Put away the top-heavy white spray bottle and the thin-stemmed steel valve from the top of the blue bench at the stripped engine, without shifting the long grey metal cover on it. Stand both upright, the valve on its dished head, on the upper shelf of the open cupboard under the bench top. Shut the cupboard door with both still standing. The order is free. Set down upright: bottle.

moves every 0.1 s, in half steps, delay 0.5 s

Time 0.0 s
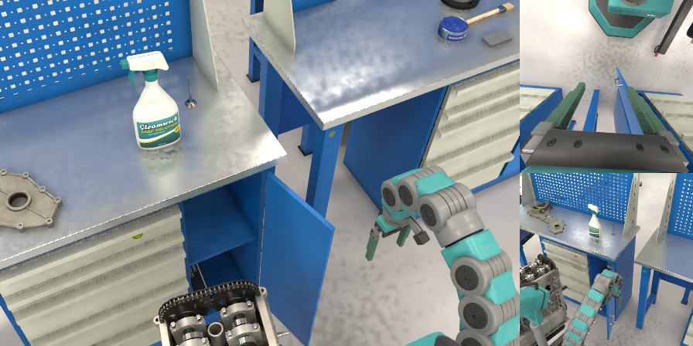C551 R585832456500600500411500455080e612762403

hold
R500496500
R500484500e500484500
R500468500e502468500
R502458500e500458500
R502448500e498456500
R500450500e498458500
R500460500e500460500
R502460500e500460500
R502460498e500460500
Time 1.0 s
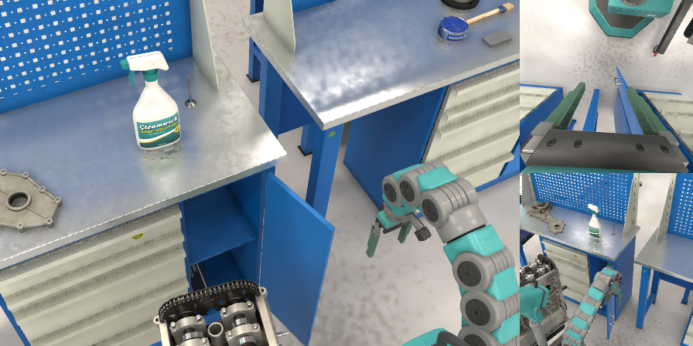C551 R585826456500600500411500454080e612758403

R500460498e500460500
R500460500e500460500
R502462500e500460500
R502470500e502464500
R500484500e502476500
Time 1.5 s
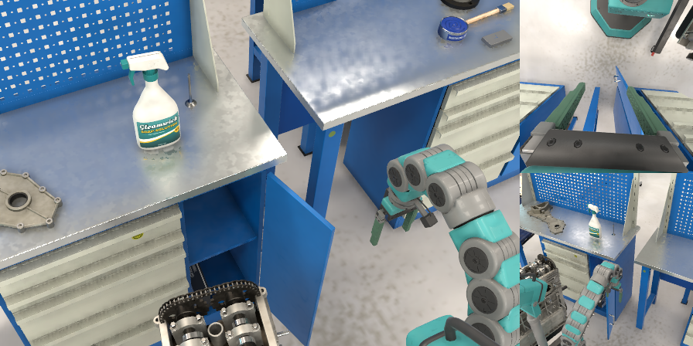C551 R585813456500600500411500455080e612744403

hold
hold
hold
hold
R500498502502500500460
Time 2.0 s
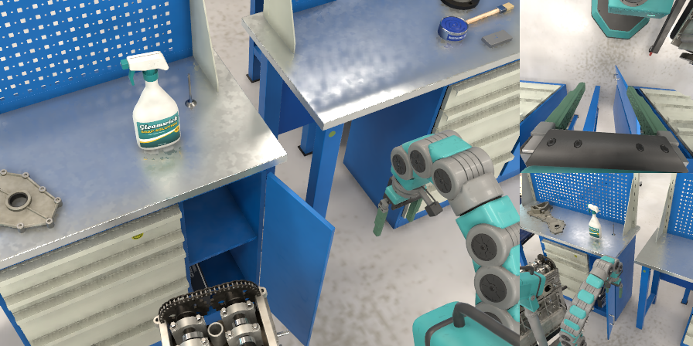C551 R585804456500600500411500454080e612734403

R490490510506500504460
R478482520512498508460
R464474532520496510500
R450466540526496514464
R440460548530496516500
R436458552532496518500
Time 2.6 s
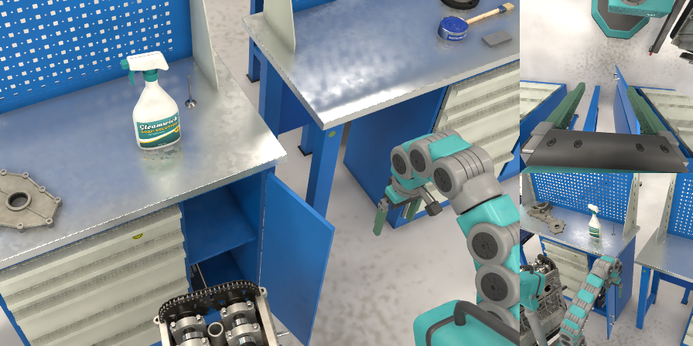C551 R585804457500600501411500455080e612734402

R428456554532496518500
R422454556532494518500
R416458556530494518500
R414462554530494520500
R412468552528494518500
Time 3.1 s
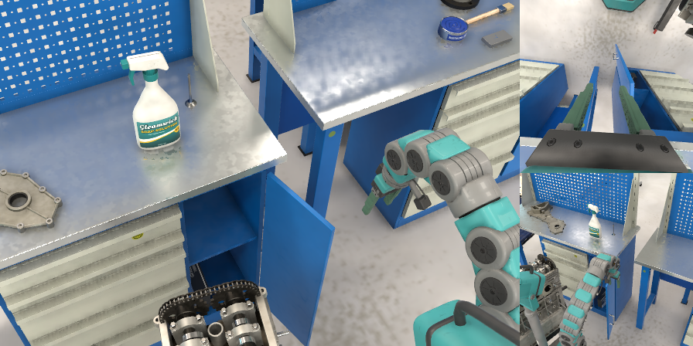C551 R574796466490598519412500452045e610733400

R410472551524494516500
R406474551522494516500
R408472551522494514500
R408472549520494514500
R408472549520494516500
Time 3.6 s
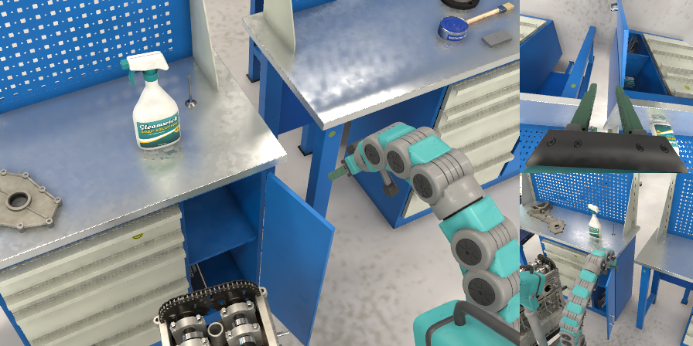C551 R549784483472584546415500447036e601733401

R410476551520494514500
R408474551520494514500
R408478549520494514500
R410476549520494516500
R414474550518494516500
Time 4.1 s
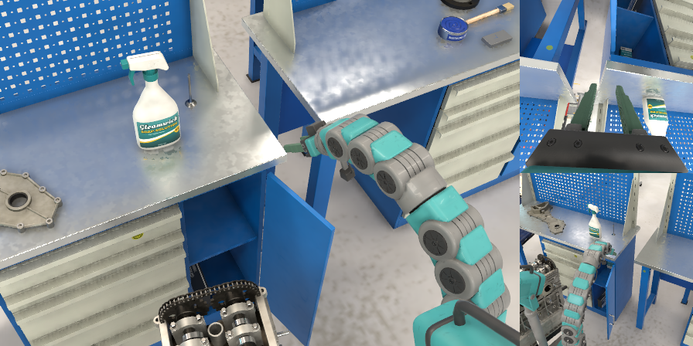C551 R522777497459571558418500443036e586735409

R414478552518494516500
R418486554518496514500
R426494556516498512500
R440498552514498512500
R454502546512498510500
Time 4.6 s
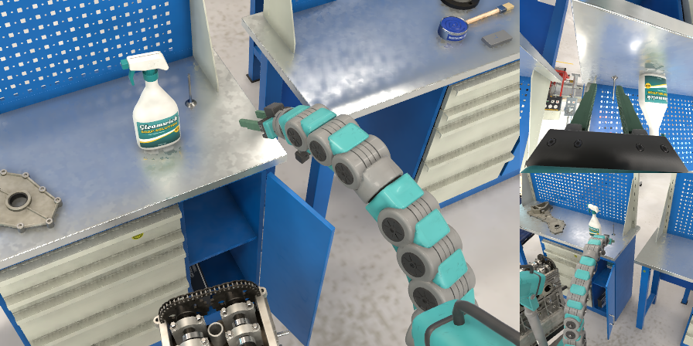C551 R497770511448555566421500438036e570741420

R470498532
R480500522506500504500
R490500512
hold
hold
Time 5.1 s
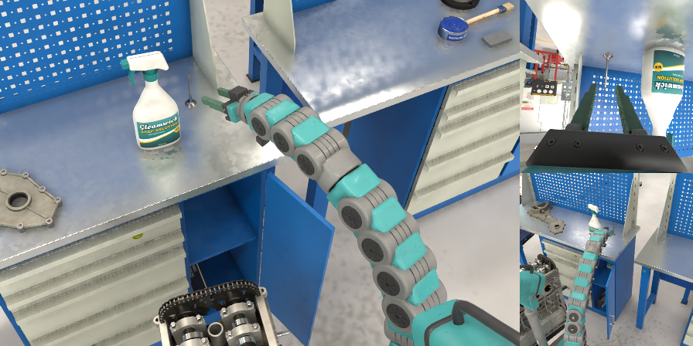C551 R477769525442543569423500436036e558749430

hold
hold
hold
R504496498
R506496498
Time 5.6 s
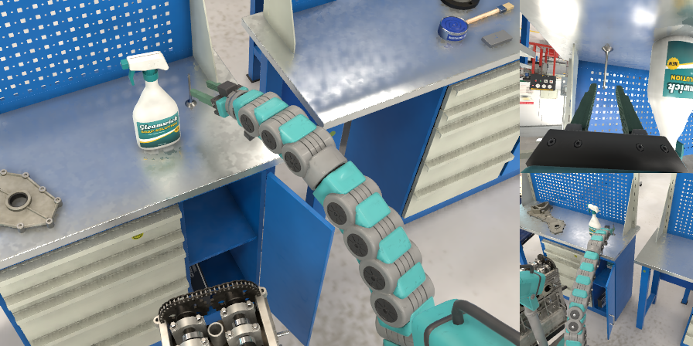C551 R472769530440538571423500436036e553753435

hold
hold
hold
R492506512
R482512526
R474516536
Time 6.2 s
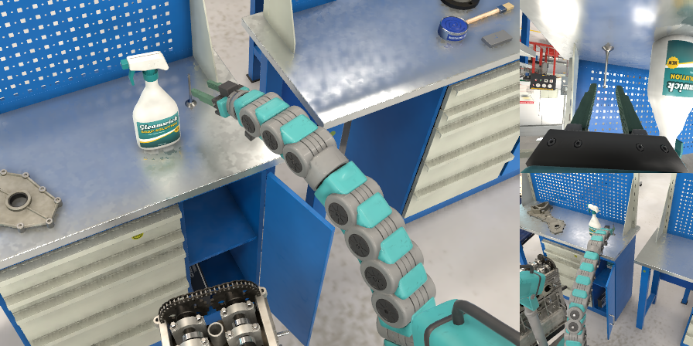C551 R472769530440538571423500436036e554752434

R472516538
R472518540
R476516536
R480514530
R486508522
R494504512502500502500
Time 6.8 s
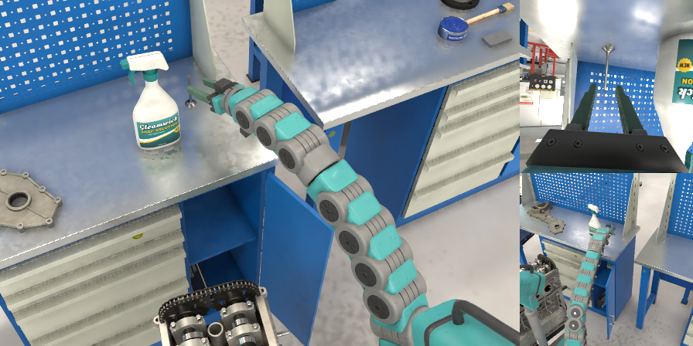C551 R467773536441539571424500436036e546759442

hold
R504496498500500502500
hold
R502498498500500500464
hold
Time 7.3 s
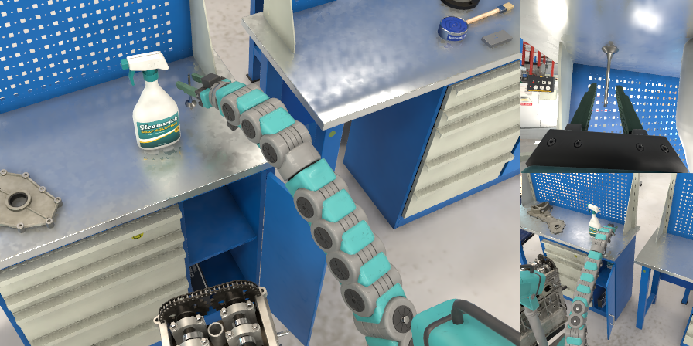C551 R461777545440538571423500436036e539768449

hold
hold
hold
hold
hold
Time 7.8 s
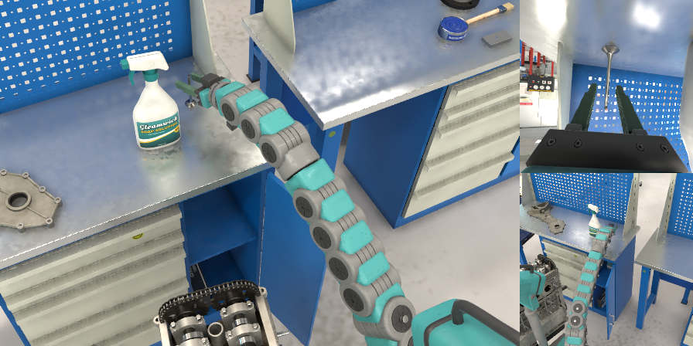C551 R461777544440538571424500436036e540768449

hold
R504494498
R508480492
R516466480
R530470466e528464468
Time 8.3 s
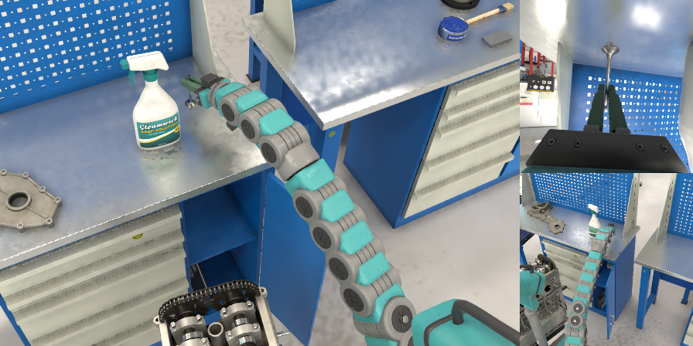C551 R461777544440538571424500436005e540768449

R542482454e546454454
R544488444
R550494436498498498500
R556494428
R558496418496498498500
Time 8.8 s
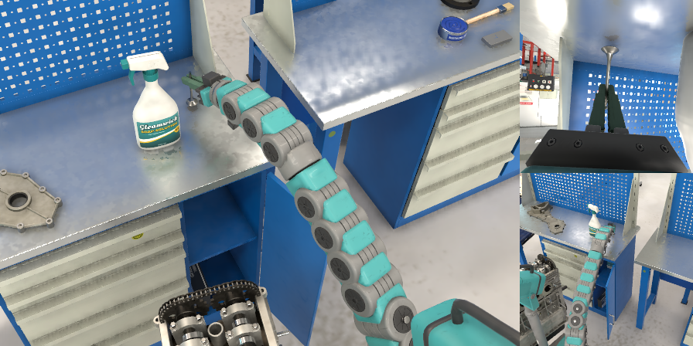C551 R463772542440537571423500436004e544762444

R556502412492496496500
R549500404492494494500
R543498402492494492500
R541494398492494492500
R539498398492492494500
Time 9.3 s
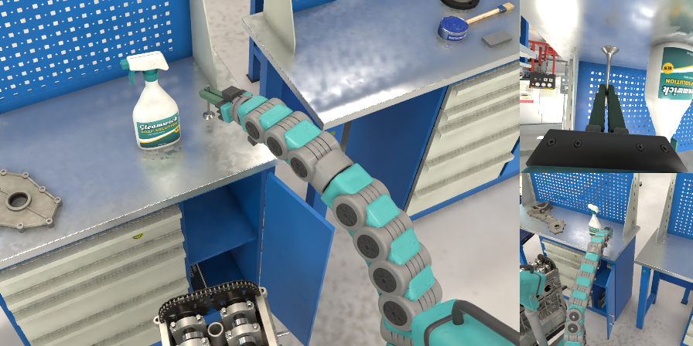C551 R477770524439536571424500435004e563748427

R539504398492492494500
R539512404490492492500
R528540418488494490500
R514570438488494488500
R500594462488494488500
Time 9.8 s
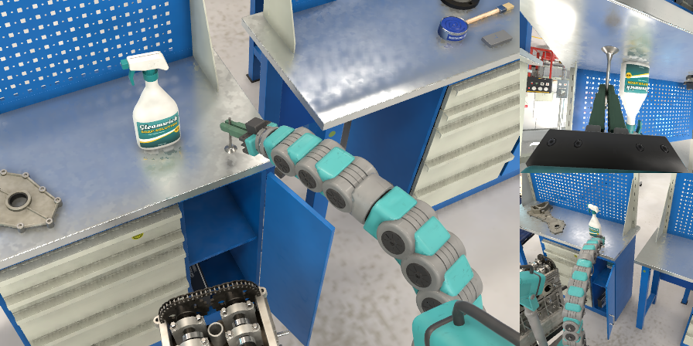C551 R489771496438542566427500431004e579739405

R492604482488496488500
R488606490490498490500
R488606492492498492500
R488600492494496494500
R486602492496496496500
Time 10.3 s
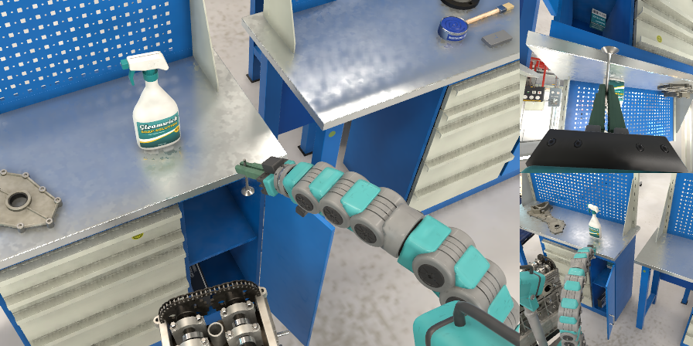C551 R496783474438552558431500427004e586739394

R484604490498496498500
R484602490498496500500
R484602494500496500500
R482600502
R482602510
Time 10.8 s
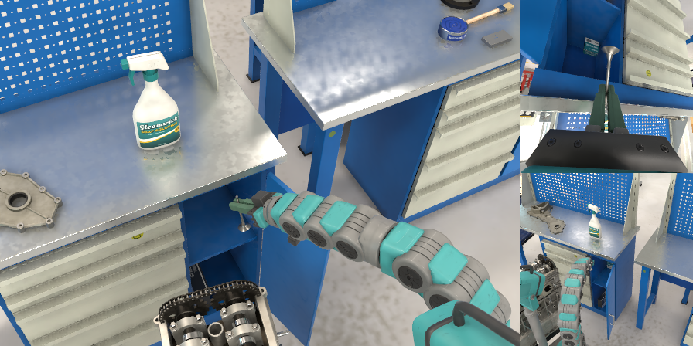C551 R492813471441561553434500425004e576747399

R482596518
R482592524500504500500
R482590530
R486576532500504502500
R492562530500504502500
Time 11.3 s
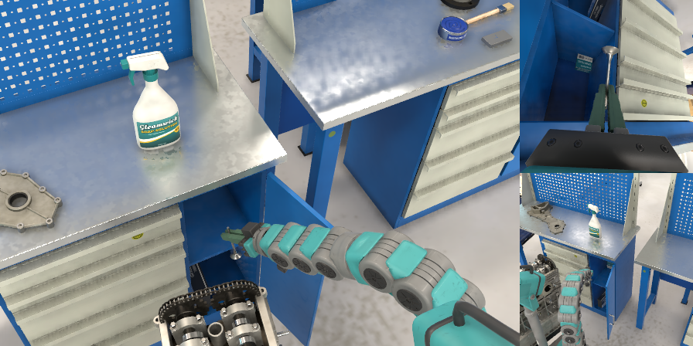C551 R487843470440562551435500424004e562760406

R496544522500504502500
R498530512500504500500
R498512506
hold
hold
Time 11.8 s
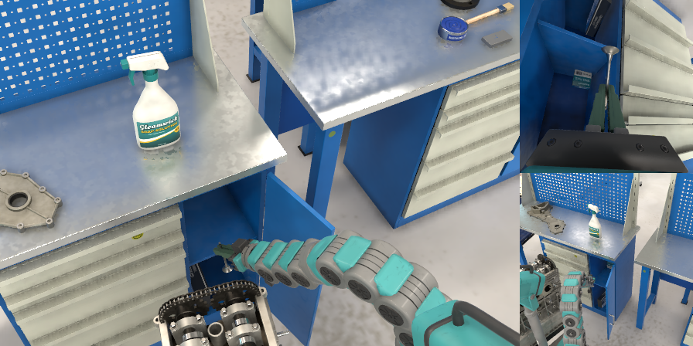C551 R482866477441562552434499425004e548772415

hold
R490502514504500504500e480516500
R474508530508500508500e464532506
R456514548514502514500e452552520
R446514562518504518500
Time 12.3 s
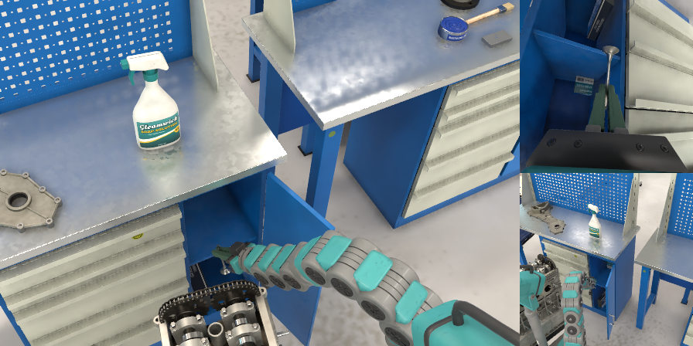C551 R481873480442562553432499427004e543778418

R444514564520504520500
R448518558518502520500
R454518550514502516500
R464518540510502510500
R476516526
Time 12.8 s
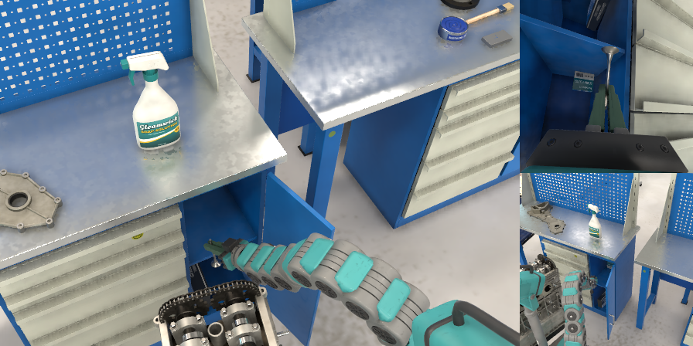C551 R472876490438551559431500428004e533788422

R484510518
R492502510502500502500
hold
hold
hold
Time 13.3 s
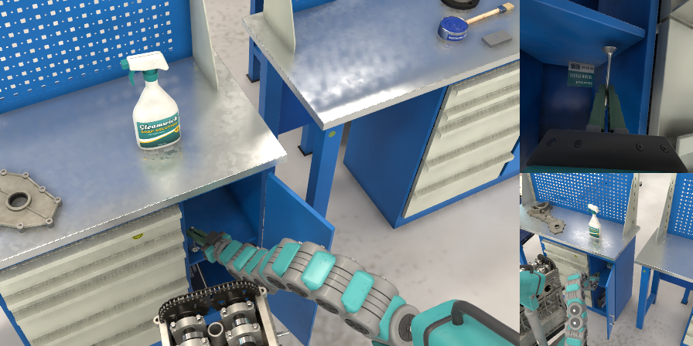C551 R460882503434538565430500429004e523804429

hold
R502504500
R502508500
R502508500
R502498500
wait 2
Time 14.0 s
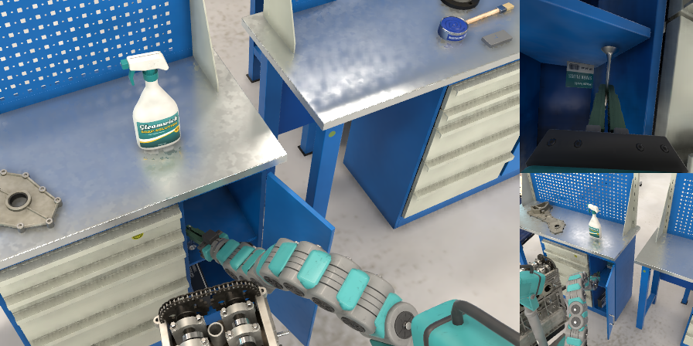C551 R458883504434537565430500429004e523805430

hold
hold
hold
R500498498500500500524
hold
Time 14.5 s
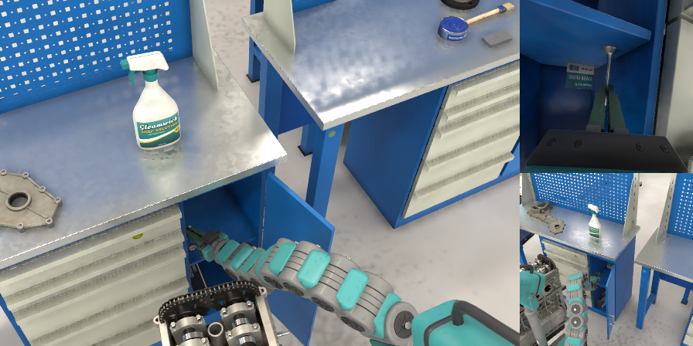C551 R459884504434537565430500429004e523806431

hold
R502498500
hold
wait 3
R504496498
R510492490
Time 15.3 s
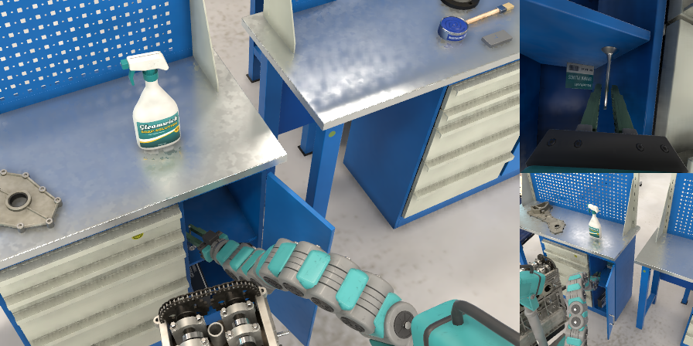C551 R458884504434537565430500429027e522806431

R520488480498500498500
R534480466496500496500
R546472454494500494500
R552470442490498490500
R554470436488498486500
R552472440486498484500
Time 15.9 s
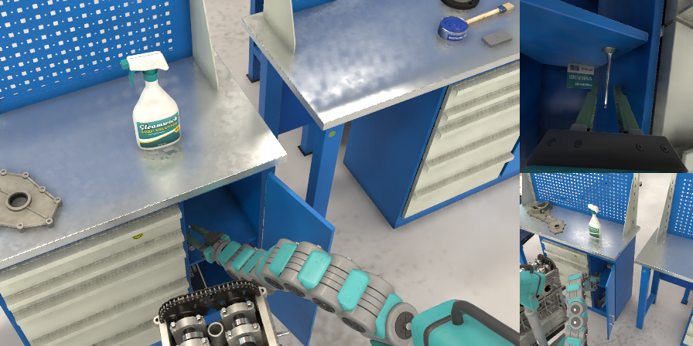C551 R461883502434538565430500429028e524804429

R544470450484498484500
R540476458486498486500
R532480464490498488500
R524486474492498490500
R518490484494500494500
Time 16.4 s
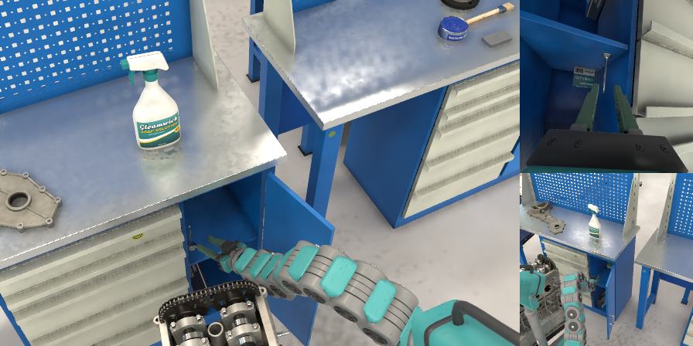C551 R475876486437550560431500428028e534788418

R510494492496500496500
hold
hold
hold
R506480492500498500528
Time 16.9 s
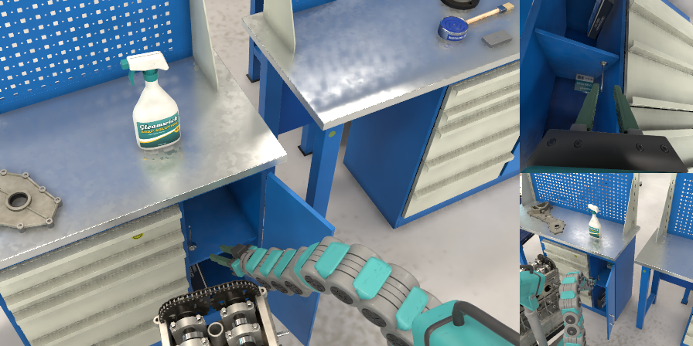C551 R483872478442561554432500427028e543777414

R512460482
R518440472500496502500
R518424466500494502500
R516406468502494502500
R512398472504494504500
